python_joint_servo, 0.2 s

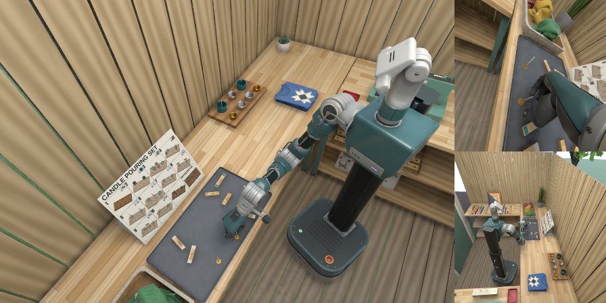R joints 15 17 -12 103 10 -78 18, 562 -169 42, 0 1 -100, 100 -4 0, 4, tips 18 33 106, 18 61 108, 6 43 74, -10 40 66, -21 39 59. Torso joints 697. Base. Camera 808 206 1187, -33 -51 -79, -79 61 -6
arm.servo_j([0.268, 0.291, -0.212, 1.797, 0.174, -1.370, 0.310])
arm.gripper.move(0.004)
arm.move_thumb(0.018, 0.033, 0.106)
arm.move_index(0.018, 0.061, 0.108)
arm.move_middle(0.006, 0.043, 0.074)
arm.move_ring(-0.010, 0.040, 0.066)
arm.move_little(-0.021, 0.039, 0.059)
torso.move(0.697)
base.move(0.000, 0.000, 0.000)

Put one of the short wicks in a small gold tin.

arm.servo_j([0.271, 0.289, -0.213, 1.794, 0.172, -1.370, 0.311])
arm.gripper.move(0.000)
arm.move_thumb(0.018, 0.037, 0.106)
arm.move_index(0.019, 0.055, 0.108)
